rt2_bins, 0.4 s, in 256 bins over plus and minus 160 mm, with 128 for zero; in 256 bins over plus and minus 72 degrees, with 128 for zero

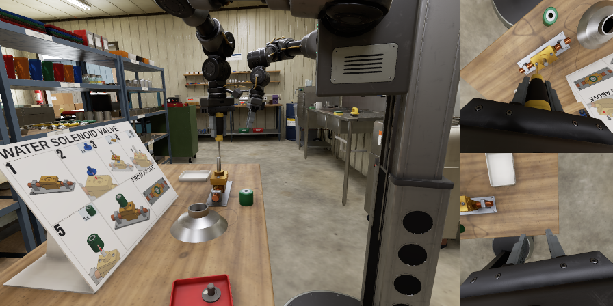R 403 -296 203, 23 9 -97, 37 -93 0, 38. L 444 -19 209, 1 0 -100, 55 84 1, 29. Camera 138 759 336, 31 -92 -23, -95 -32 -3

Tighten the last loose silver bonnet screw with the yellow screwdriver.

0 128 128 128 128 128 128 168 128 129 127 128 128 217 254
